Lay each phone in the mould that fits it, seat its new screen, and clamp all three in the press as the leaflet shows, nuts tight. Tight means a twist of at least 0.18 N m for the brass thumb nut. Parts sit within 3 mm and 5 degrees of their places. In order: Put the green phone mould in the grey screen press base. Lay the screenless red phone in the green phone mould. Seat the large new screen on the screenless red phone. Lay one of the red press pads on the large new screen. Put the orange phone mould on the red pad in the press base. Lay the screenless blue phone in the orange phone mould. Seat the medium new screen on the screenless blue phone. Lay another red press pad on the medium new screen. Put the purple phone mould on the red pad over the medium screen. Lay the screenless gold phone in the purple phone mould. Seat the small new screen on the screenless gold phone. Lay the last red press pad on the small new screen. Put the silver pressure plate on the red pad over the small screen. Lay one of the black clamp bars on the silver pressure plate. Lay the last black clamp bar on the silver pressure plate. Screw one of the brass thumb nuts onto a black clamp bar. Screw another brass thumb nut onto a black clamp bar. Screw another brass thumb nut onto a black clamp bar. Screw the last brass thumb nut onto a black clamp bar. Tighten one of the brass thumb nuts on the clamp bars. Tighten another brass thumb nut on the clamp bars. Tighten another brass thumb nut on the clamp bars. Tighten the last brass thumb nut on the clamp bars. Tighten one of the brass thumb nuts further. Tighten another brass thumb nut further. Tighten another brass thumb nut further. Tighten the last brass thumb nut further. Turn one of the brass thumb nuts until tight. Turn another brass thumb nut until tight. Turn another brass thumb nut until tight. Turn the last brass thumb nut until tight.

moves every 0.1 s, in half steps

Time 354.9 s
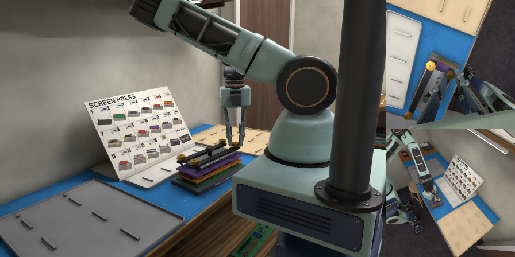C516 R534579480500600502599500488023e482478419

R500500500500494500500
hold
hold
hold
hold
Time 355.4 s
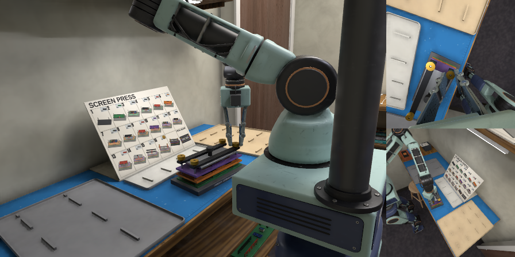C516 R534579480500600502599500490023e482478419

R500500500500516500500
R500500500500530500500
R500500500500524500500
hold
R500500500500504500500
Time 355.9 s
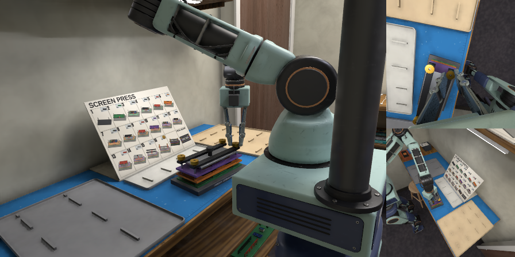C516 R534579480500600502597500476023e481479419

hold
hold
R500500500500502500515
R500500500500502500513
hold
hold
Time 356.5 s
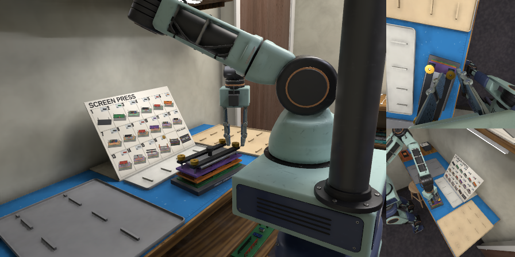C516 R534579480500600502597500476037e481479419

R500494500500488500500
R500482500500468500500
R493468508500448500500
R481458521500434500500e515468490
R468468534500430500500e512478496
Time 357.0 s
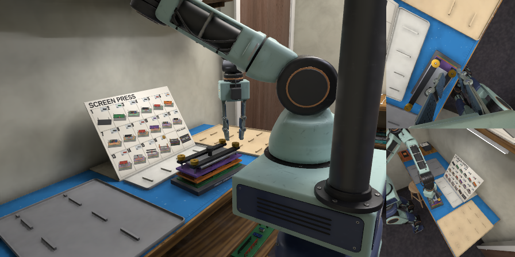C516 R533573482499600502599500511037e484473417

R455490545500430500500e509490509
R457512544500430500500e509498518
R471530528500430500500e510500520
R487536513500434500500e511498517
R496532504500440500500e511494513
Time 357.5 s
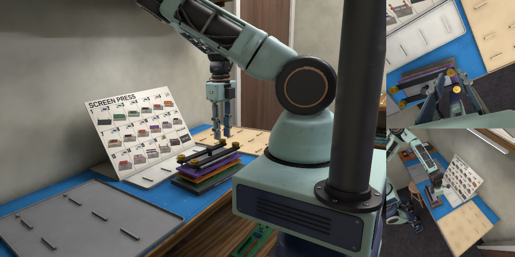C516 R525575491499600501576500565037e486472421

R498520501500456500464e508494507
R500508500501480502500e503496501
Re500498500
hold
hold
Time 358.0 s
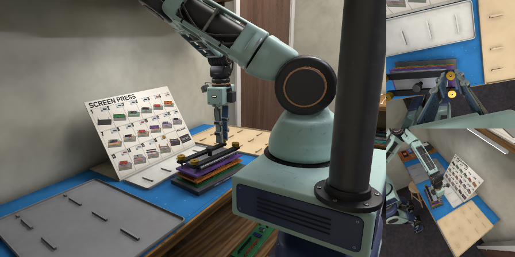C516 R525579492498600501557500582024e487472422

hold
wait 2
R501500497500514500500
R501502497500526500500
R499502498500520500500
hold
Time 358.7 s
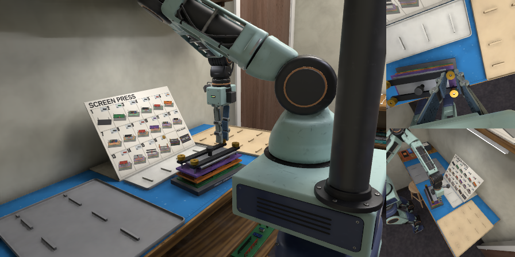C516 R525579492498600502566500576024e487472422

hold
R499502498499508498500
R499502498499516498500
hold
hold
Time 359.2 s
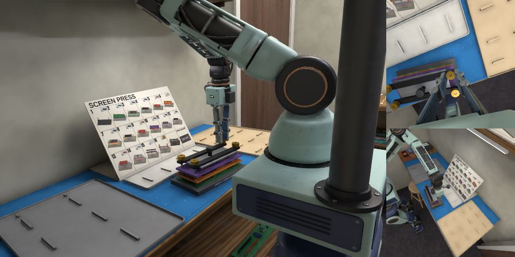C516 R525579491499600502571499571024e486473422

hold
R500502500498504501516
hold
hold
hold
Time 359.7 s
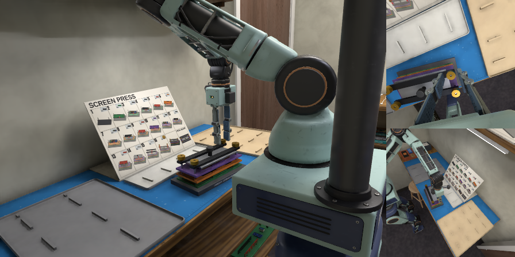C516 R525579491499600501572500570040e486473422

hold
hold
R500494500500500500510
R502486499
R501470497500484500500
R499454494500454500500
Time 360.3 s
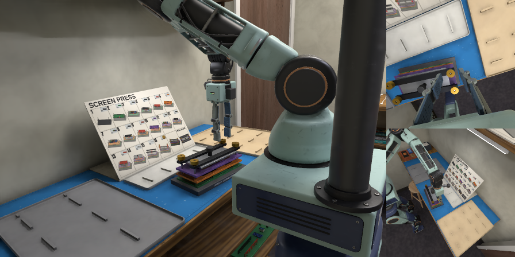C516 R525576491499600501569500573050e487471421

R496442484500424500500e526446467
R495440469500408500500e533436454
R495444453500400500500e544426440
R494450438500400500500e554424430
R493456428500400500500e563426424
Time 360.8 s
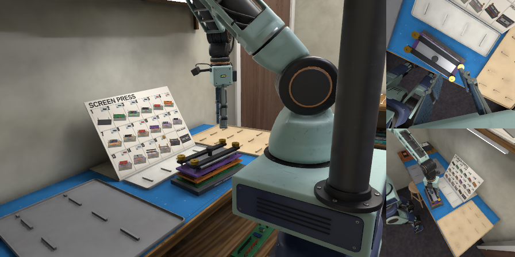C516 R524560481498600501483499598050e498453407

R491460424497400499500
R490466431497400499500
R492470439497398499500
R495478451499404498500
R496486466499416498500
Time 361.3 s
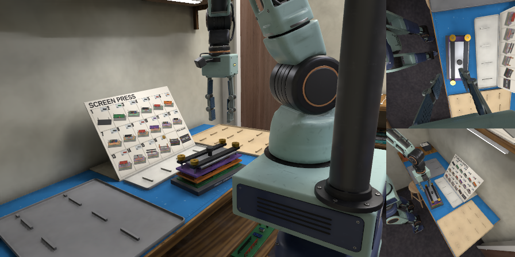C516 R522552467499600499415499553050e521436390

R497492481497438499500e550482493
R499498494498472501500
R499500498
hold
hold
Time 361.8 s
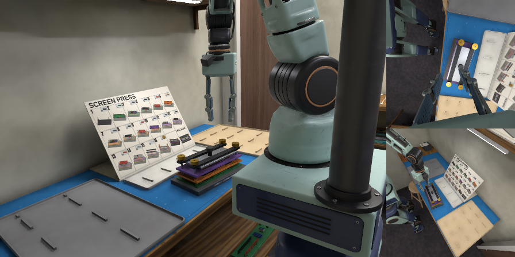C516 R521551465499600498404500527050e528434389

hold
hold
hold
hold
hold
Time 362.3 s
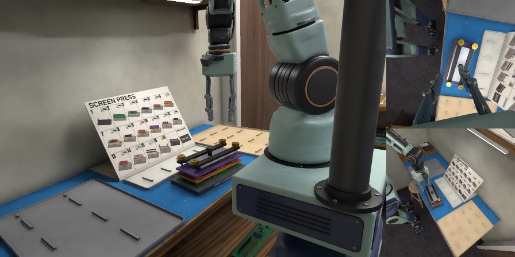C516 R521551465499600498404500527050e528434389

done
